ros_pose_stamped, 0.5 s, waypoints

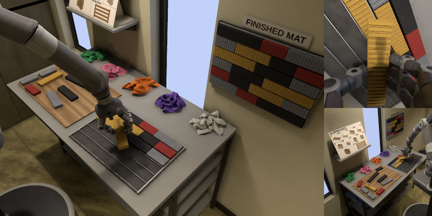R 591 -186 101, 20 -7 -98, 93 -30 21, 39, tips 0 -32 175, 30 30 178, 0 31 177, -30 30 178. Base. Camera 292 -976 955, 42 62 -66, 83 -55 1
pose: {position: {x: 0.5910, y: -0.1857, z: 0.1008}, orientation: {x: 0.805, y: 0.583, z: 0.062, w: 0.086}}
gripper: {position: 0.0391}
thumb: {thumb_x: 0.0000, thumb_y: -0.0319, thumb_z: 0.1751}
index: {index_x: 0.0303, index_y: 0.0304, index_z: 0.1777}
middle: {middle_x: 0.0000, middle_y: 0.0305, middle_z: 0.1774}
ring: {ring_x: -0.0303, ring_y: 0.0305, ring_z: 0.1778}
base: {forward: 0.0000, left: 0.0000, turn_left: 0.000}

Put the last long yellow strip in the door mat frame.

pose: {position: {x: 0.6128, y: -0.2982, z: 0.0885}, orientation: {x: 0.662, y: 0.737, z: 0.101, w: 0.089}}
gripper: {position: 0.0243}
thumb: {thumb_x: 0.0000, thumb_y: -0.0090, thumb_z: 0.1672}
index: {index_x: 0.0303, index_y: 0.0185, index_z: 0.1748}
middle: {middle_x: 0.0000, middle_y: 0.0189, middle_z: 0.1744}
ring: {ring_x: -0.0303, ring_y: 0.0178, ring_z: 0.1747}
base: {forward: 0.0001, left: 0.0000, turn_left: 0.000}
